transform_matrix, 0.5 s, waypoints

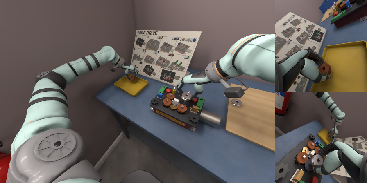R 487 59 124, 0 0 -100, 15 99 0, 29, tips 13 17 104, 21 58 105, 6 59 105. L 567 407 50, 0 0 -100, -71 70 0, 29, tips 14 -18 104, 20 -59 106, 6 -60 105. Base. Camera 191 52 417, 54 47 -70, 55 -83 -13
right matrix: -0.989 0.146 0.002 0.487 0.146 0.989 0.000 0.059 -0.002 0.000 -1.000 0.124; gripper: 0.029; thumb: 0.013 0.017 0.104; index: 0.021 0.058 0.105; middle: 0.006 0.059 0.105
left matrix: -0.700 -0.714 -0.002 0.567 -0.714 0.700 0.000 0.407 0.002 0.002 -1.000 0.050; gripper: 0.029; thumb: 0.014 -0.018 0.104; index: 0.020 -0.059 0.106; middle: 0.006 -0.060 0.105
base: 0.000 0.000 0.000

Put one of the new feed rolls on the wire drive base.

right matrix: -0.989 0.147 0.002 0.487 0.147 0.989 0.000 0.057 -0.002 0.000 -1.000 0.125; gripper: 0.014; thumb: 0.015 0.037 0.098; index: 0.019 0.048 0.103; middle: 0.005 0.048 0.102
left matrix: -0.701 -0.714 -0.002 0.566 -0.714 0.701 0.000 0.406 0.001 0.001 -1.000 0.051; gripper: 0.014; thumb: 0.015 -0.038 0.099; index: 0.019 -0.049 0.103; middle: 0.005 -0.050 0.102
